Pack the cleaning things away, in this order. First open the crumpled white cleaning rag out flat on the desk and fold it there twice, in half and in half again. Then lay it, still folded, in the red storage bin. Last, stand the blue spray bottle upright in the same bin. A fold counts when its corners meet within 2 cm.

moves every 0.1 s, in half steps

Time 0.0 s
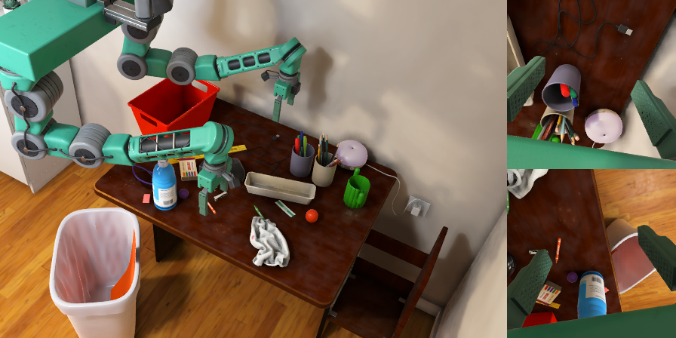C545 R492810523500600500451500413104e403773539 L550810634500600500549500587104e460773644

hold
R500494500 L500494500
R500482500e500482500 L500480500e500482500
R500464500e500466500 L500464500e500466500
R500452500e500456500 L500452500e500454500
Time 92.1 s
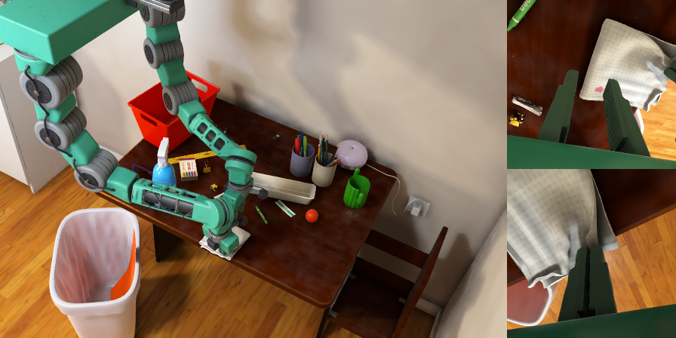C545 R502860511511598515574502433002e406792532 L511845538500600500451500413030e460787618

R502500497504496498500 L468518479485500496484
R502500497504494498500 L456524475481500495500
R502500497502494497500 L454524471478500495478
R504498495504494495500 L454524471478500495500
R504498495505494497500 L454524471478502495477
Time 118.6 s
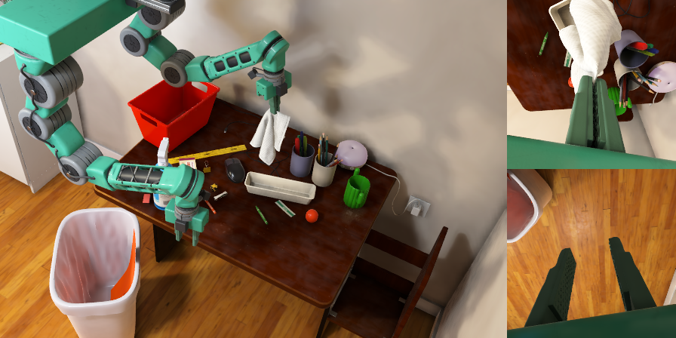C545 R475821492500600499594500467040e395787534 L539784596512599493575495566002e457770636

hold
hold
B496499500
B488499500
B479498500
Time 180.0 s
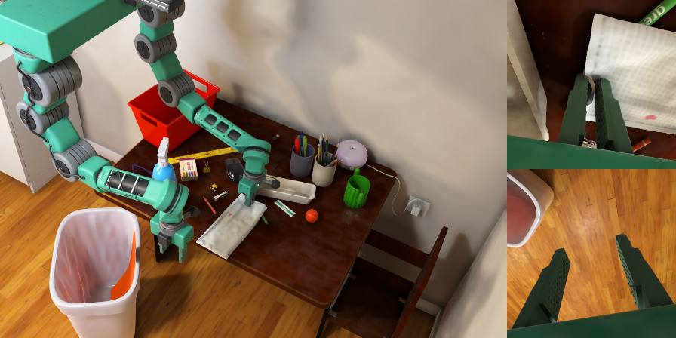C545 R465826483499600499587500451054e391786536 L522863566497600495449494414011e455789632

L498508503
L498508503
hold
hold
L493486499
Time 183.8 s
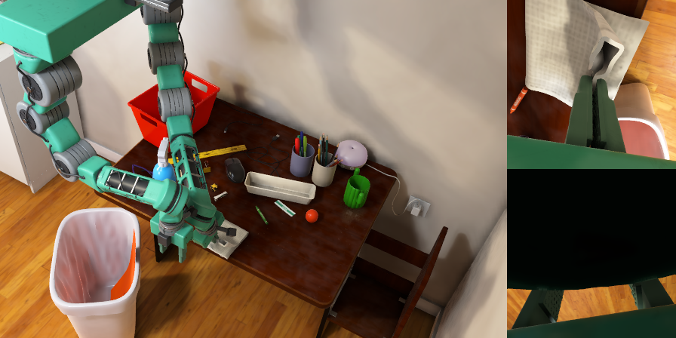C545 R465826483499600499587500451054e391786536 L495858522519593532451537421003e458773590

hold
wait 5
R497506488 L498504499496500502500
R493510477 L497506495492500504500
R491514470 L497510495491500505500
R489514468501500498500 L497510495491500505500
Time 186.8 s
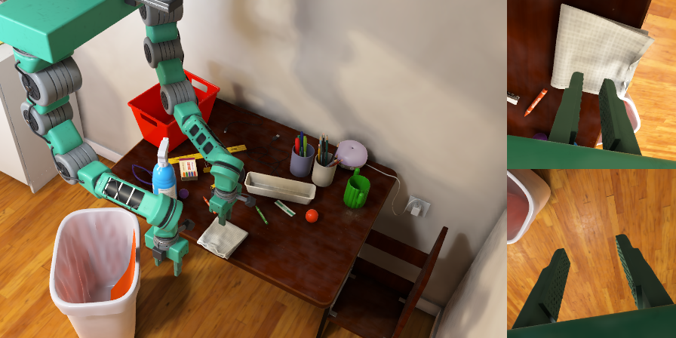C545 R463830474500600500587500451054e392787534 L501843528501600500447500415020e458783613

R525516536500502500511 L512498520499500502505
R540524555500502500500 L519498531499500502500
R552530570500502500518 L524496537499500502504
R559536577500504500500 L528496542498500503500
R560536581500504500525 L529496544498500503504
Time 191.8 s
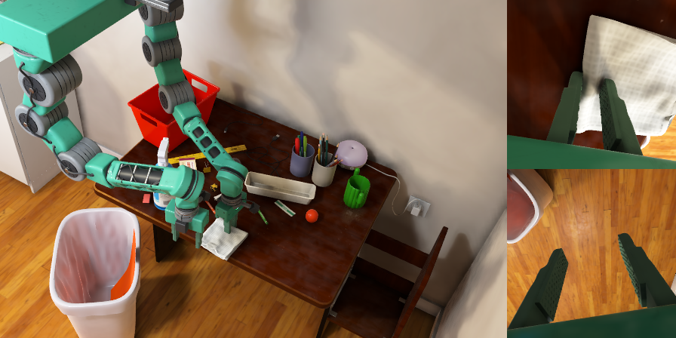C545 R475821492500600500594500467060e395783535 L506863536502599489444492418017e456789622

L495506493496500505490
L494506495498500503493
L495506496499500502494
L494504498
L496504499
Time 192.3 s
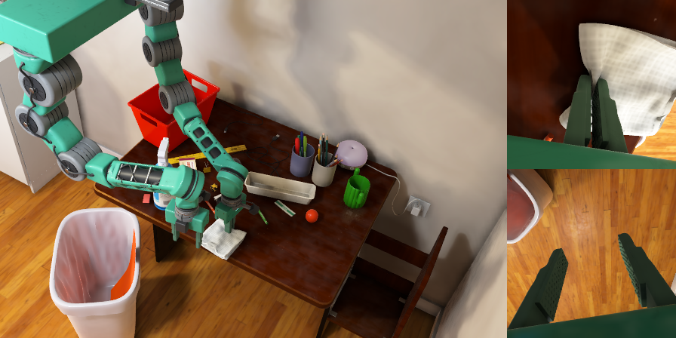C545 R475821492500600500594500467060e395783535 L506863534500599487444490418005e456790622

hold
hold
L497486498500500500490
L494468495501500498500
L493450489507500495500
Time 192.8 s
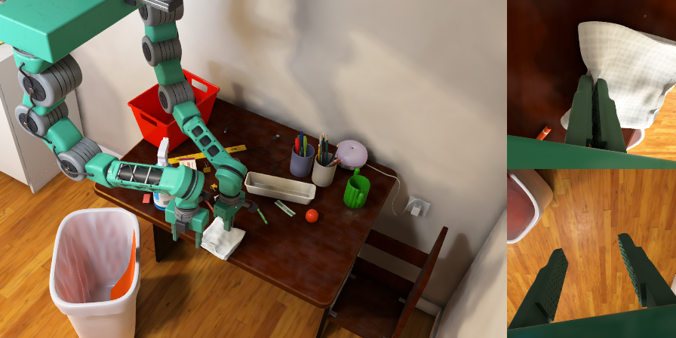C545 R475821492500600500594500467060e395783535 L505859533501599488444491418003e455789622

R500500500 L493444487509500492500
L492448484510500490500
L493460489509500492500
L495478493
L498494499503500500500
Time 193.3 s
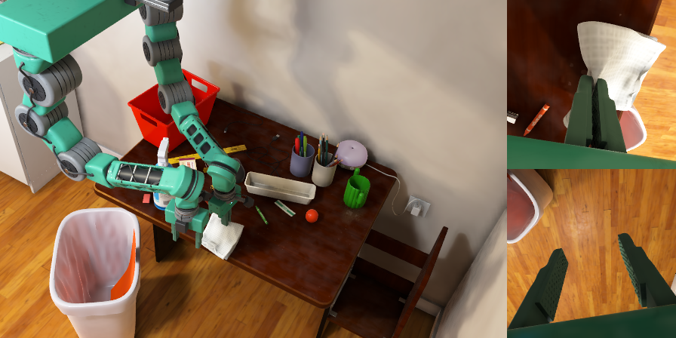C545 R475821492500600500594500467060e395783535 L503849531507600495444500417003e455787618

hold
hold
L500476497498486499500
L498452496497474500500
L497438495497468500500
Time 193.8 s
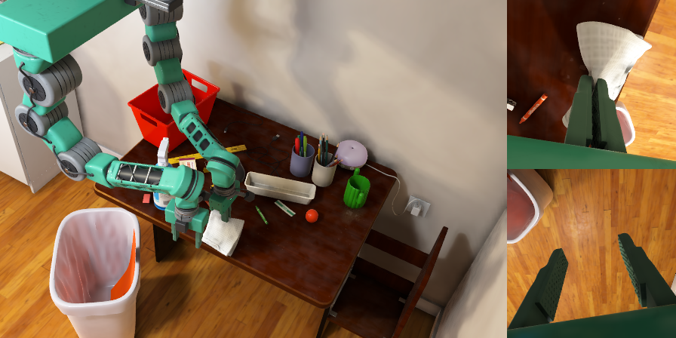C545 R475821492500600500594500467060e395783535 L503842530508600494454499411003e455786618

L495438496497464500500
L498436499497462500500
L502440504498462503500
L507446511498462503500
L511452519496462502500
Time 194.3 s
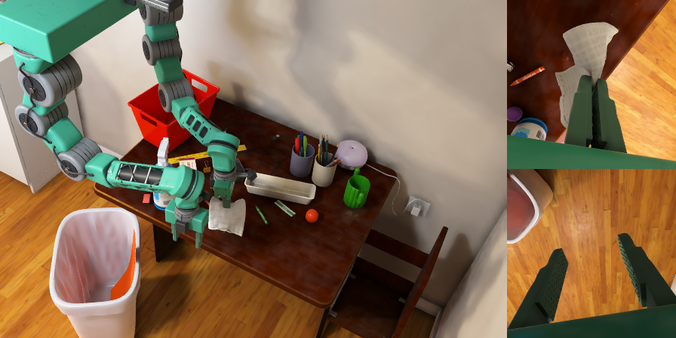C545 R475821492500600500594500467060e395783535 L503828531509599494484495401003e456784617

L512460527497462500500
L515464532499462502500
L520466536498464503500
L521468537498464503500
L522470540498462503500
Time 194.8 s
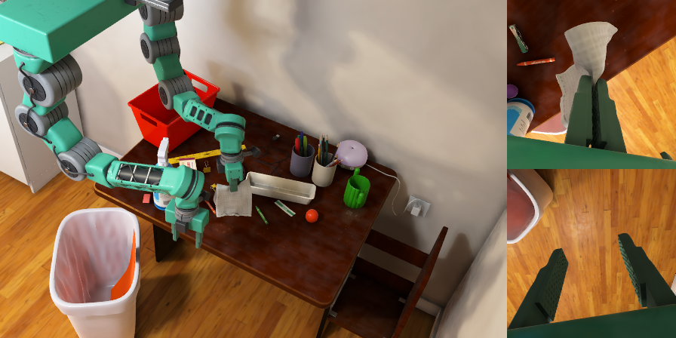C545 R475821492500600500594500467060e395783535 L508817540509599494522492403003e456784621

L520468539498462503500
L520468539499462502500
L521470537499464502500
L521470537498462503500
L522468540496462502500
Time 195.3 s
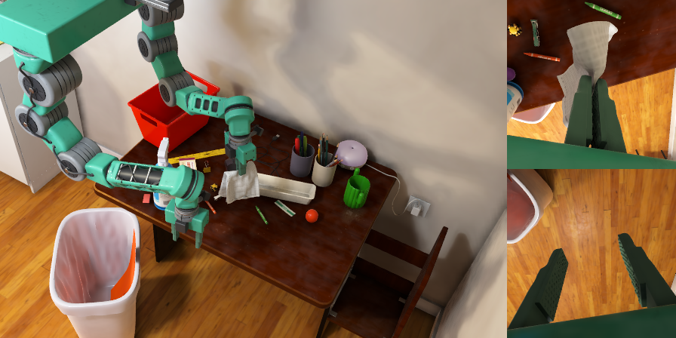C545 R475821492500600500594500467060e395783535 L513809551509599494554490416003e456783624

L520468539496462502500
L520470539498462503500
Re500502500 L521470537498464503500e501478511
L523470539499464502500
L522470540499462502500
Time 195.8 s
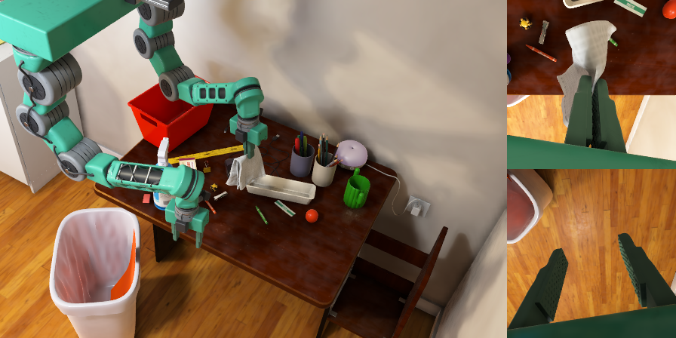C545 R475821492500600500594500467060e395783535 L519800561509599494579489440003e456780627

L520470539496462502500
L520470539496462502500
L520474536498462503500
L518480535498464503500
L518480535496464502500
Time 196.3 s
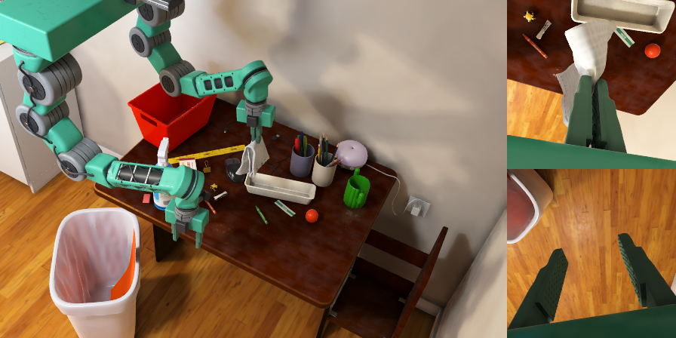C545 R475821492500600500594500467060e395784535 L524794570509599494594490467003e457776630

L518484535496462502500
L518484535497462500500
L518486532497464500500
L518488532496464502500
L518490532496462502500
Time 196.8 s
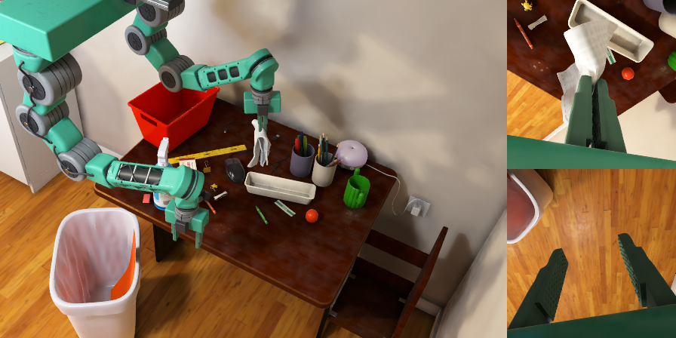C545 R475821492500600500594500467060e395784535 L529790579510599493600490502003e456773633

L517490534496462502500
L515490532496462502500
L516488531496464502500
L518488532496462502500
L518490532496462502500
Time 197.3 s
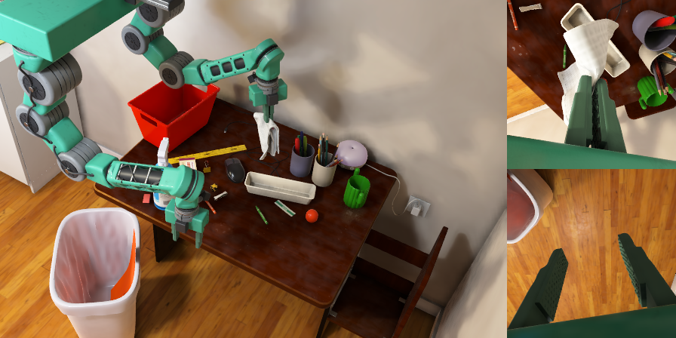C545 R475821492500600500594500467060e395784535 L534787589510599492592493539003e456771635

L519490533497462500500
L518490532497464500500
L516488531494466501500
L513490528496470502500
L508494516499480502500
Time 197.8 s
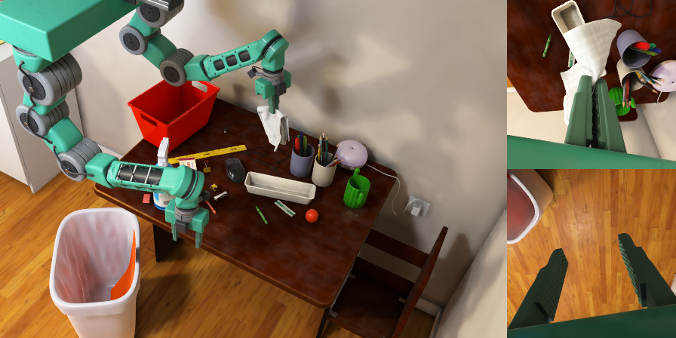C545 R475821492500600500594500467060e395784535 L538784596511599492577496563003e457769636

L503498505500492500500
hold
hold
hold
hold
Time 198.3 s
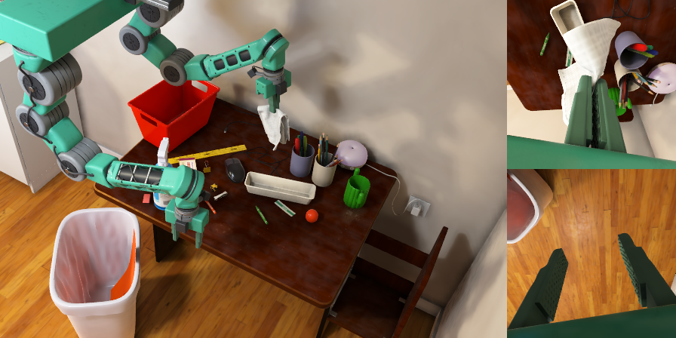C545 R475821492500600500594500467060e395784535 L538784597512599493575496566003e457769636

hold
hold
hold
hold
hold
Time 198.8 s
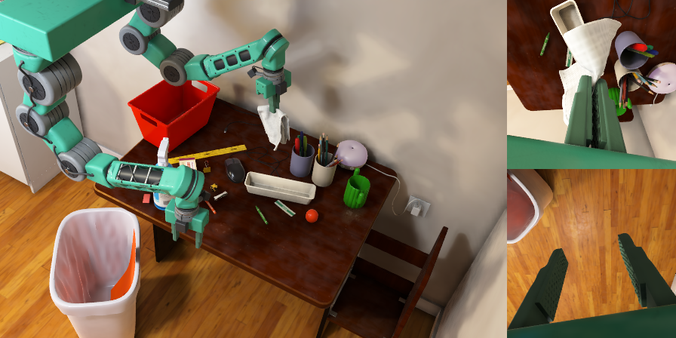C545 R475821492500600500594500467060e395784535 L538784597512599493575496566003e457769636

hold
hold
hold
hold
hold
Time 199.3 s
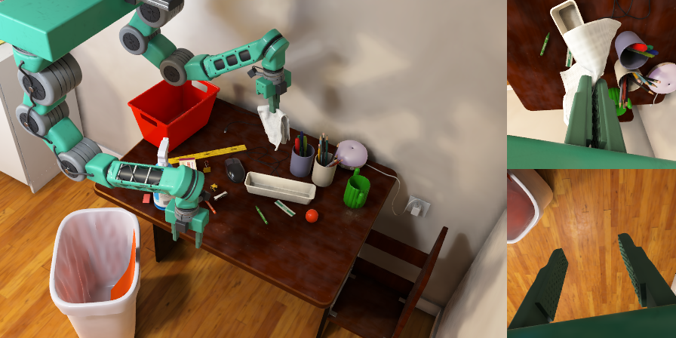C545 R475821492500600500594500467060e395784535 L538784597512599493575496566003e457769636

hold
hold
hold
hold
hold
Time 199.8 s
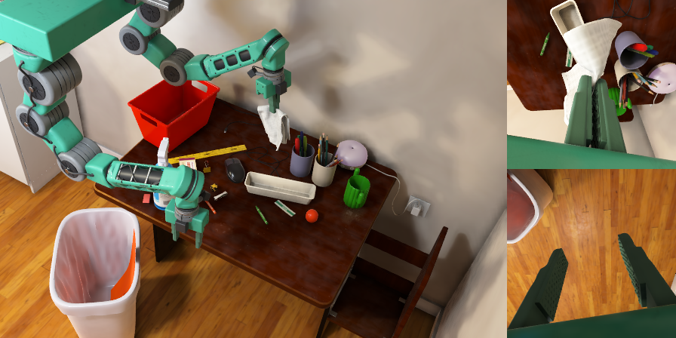C545 R475821492500600500594500467060e395784535 L538784597512599493575496566003e457769636

hold
hold
hold
hold
hold
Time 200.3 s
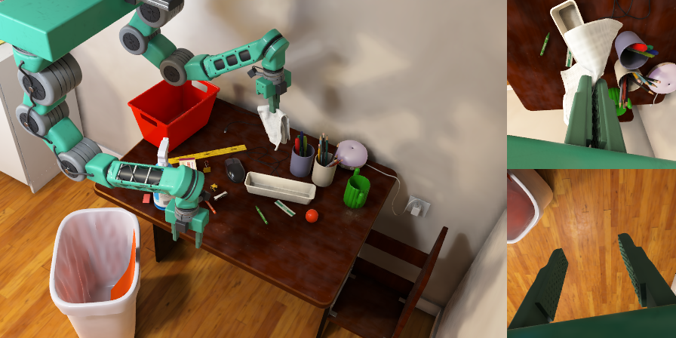C545 R475821492500600500594500467060e395784535 L538784597512599493575496566003e457769636

B497500500
B490499500
B480497500
B471496500
B463495500
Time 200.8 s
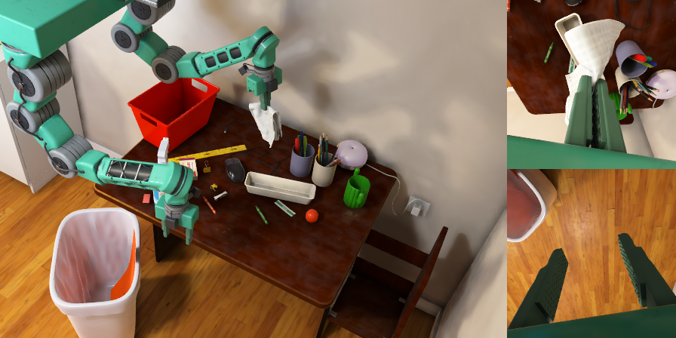C545 R466821495500600500594500467060e388784538 L529784600512599493575496566003e450769639

B455494500
B449494500
B443493501
B438492501
B435492500
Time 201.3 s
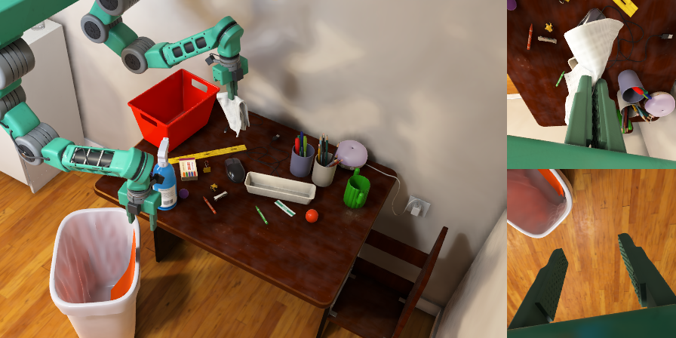C545 R438821507500600500594500467060e361784549 L501784612512599493575496566003e423769650

B432491500
B433491500
B432491500
B435492500
B437492501
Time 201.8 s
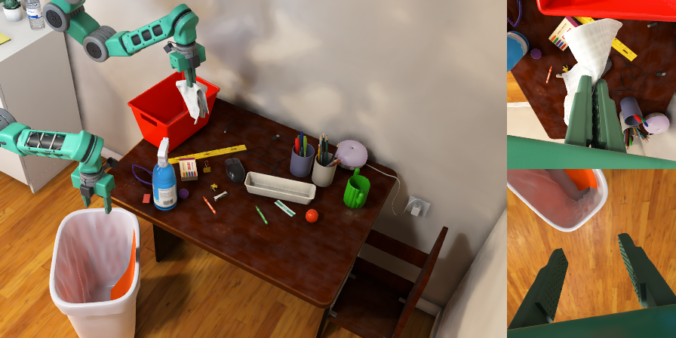C545 R403822521500600500594500467060e326784563 L466784626512599493575496566003e388769664

B442493501
B448494500
B454494500
B461495500
B469496500
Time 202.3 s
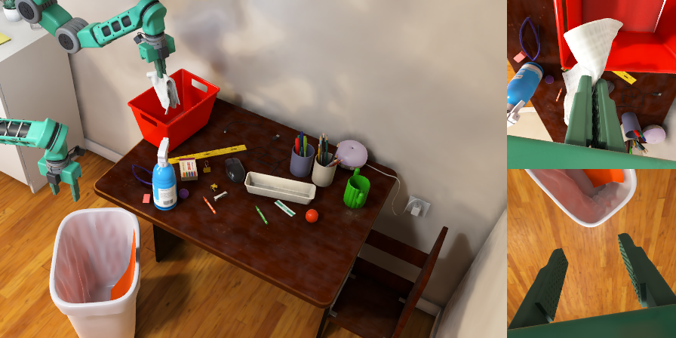C545 R378822531500600500594500467060e300784573 L441784636512599493575496566003e362769675

B478497500
B487498500
hold
hold
hold
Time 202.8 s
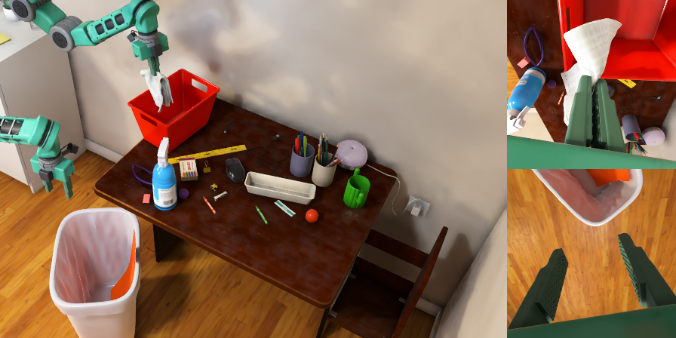C545 R375821533500600500594500467060e294784576 L437784638512599493575496566003e356769677

hold
hold
hold
hold
hold
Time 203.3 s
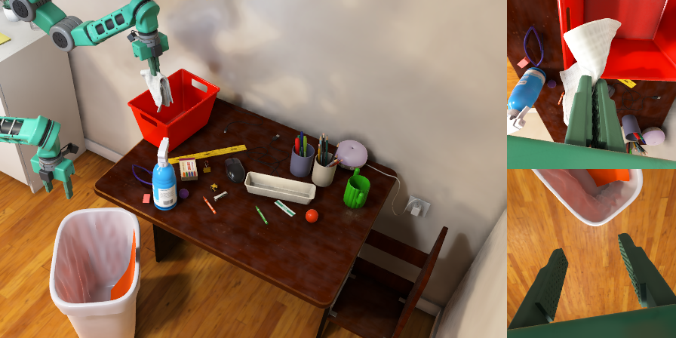C545 R374821533500600500594500467060e294784576 L437784638512599493575496566003e356769677

hold
hold
hold
hold
hold
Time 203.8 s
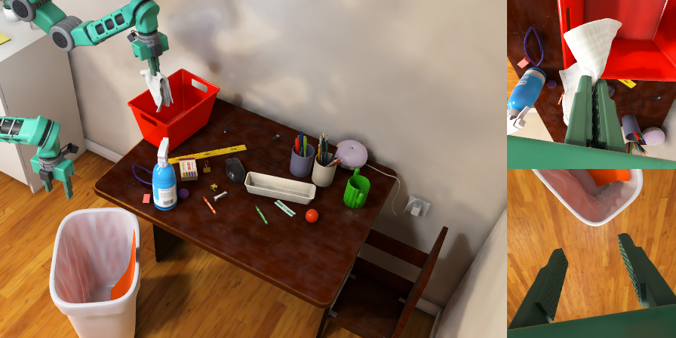C545 R374821533500600500594500467060e294784576 L437784638512599493575496566003e356769677

hold
hold
hold
hold
Re503510500 L512504520506496502500
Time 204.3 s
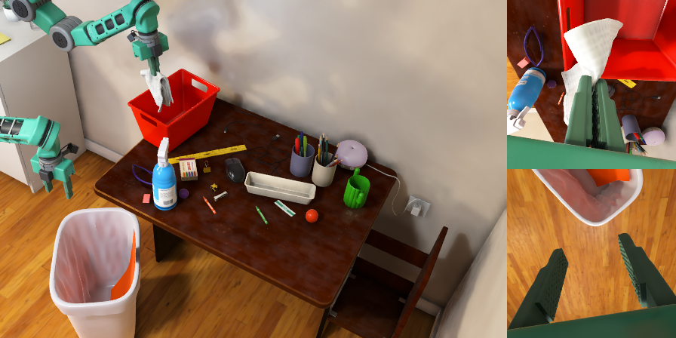C545 R374821533500600500594500467060e294784576 L437784638512599493575496566003e356769677

L526510541513492506500
L540514562521486506500
L550516575525484507500
L553522581528484507500
L553528581529484505500
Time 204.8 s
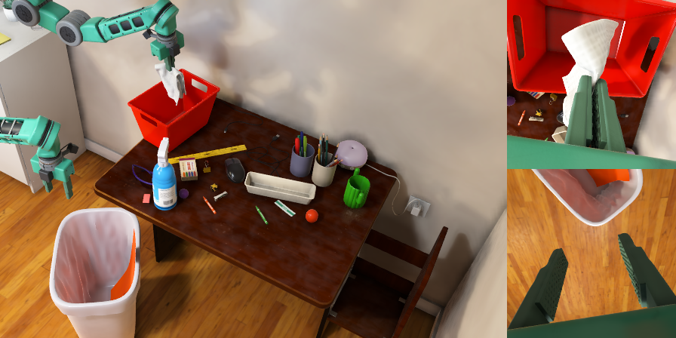C545 R374821533500600500594500467060e295785576 L448788654505599512567488573003e363762676

L547542573527486501500
L538554561526488500500e522522497
L529566546524492496500e510528497
L521570532519496492500e498530499
Re500496500 L514576521516498492500e489542501
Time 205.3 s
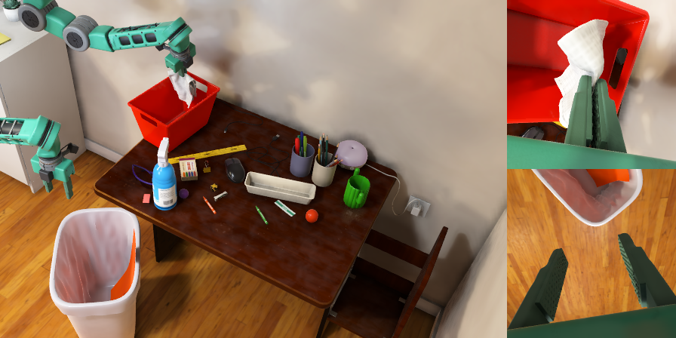C545 R374821533500600500594500467060e295786576 L458805670504594534560470574003e368767676

Re499490502 L508574512513500490500e484544500
L508572506513502490500
L505572507513502490500
L507572508510502490500
L506570505510502490500
